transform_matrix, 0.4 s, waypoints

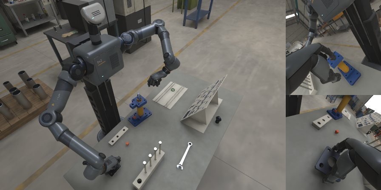R 443 -388 803, -1 0 -100, 0 100 0, 86, tips 16 -5 123, 28 100 125, 6 94 124, -13 41 67. L 360 181 1048, -11 -21 -97, 46 85 -24, 29, tips 17 -15 123, 26 -78 125, 6 -44 75, -13 -40 67. Base. Camera 896 -539 1839, -48 53 -70, 78 63 -6
right matrix: -1.000 -0.003 -0.006 0.443 -0.003 1.000 0.004 -0.388 0.006 0.004 -1.000 0.803; gripper: 0.086; thumb: 0.016 -0.005 0.123; index: 0.028 0.100 0.125; middle: 0.006 0.094 0.124; ring: -0.013 0.041 0.067
left matrix: -0.879 0.463 -0.112 0.360 0.476 0.855 -0.207 0.181 0.000 -0.235 -0.972 1.048; gripper: 0.029; thumb: 0.017 -0.015 0.123; index: 0.026 -0.078 0.125; middle: 0.006 -0.044 0.075; ring: -0.013 -0.040 0.067
base: 0.000 0.000 0.000

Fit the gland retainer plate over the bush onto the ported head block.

right matrix: -1.000 0.000 -0.010 0.444 0.000 1.000 0.004 -0.388 0.010 0.004 -1.000 0.803; gripper: 0.065; thumb: 0.018 0.022 0.125; index: 0.027 0.090 0.128; middle: 0.006 0.081 0.124; ring: -0.013 0.041 0.064
left matrix: -0.879 0.463 -0.116 0.360 0.477 0.855 -0.204 0.181 0.005 -0.235 -0.972 1.048; thumb: 0.017 -0.014 0.124; index: 0.027 -0.078 0.125
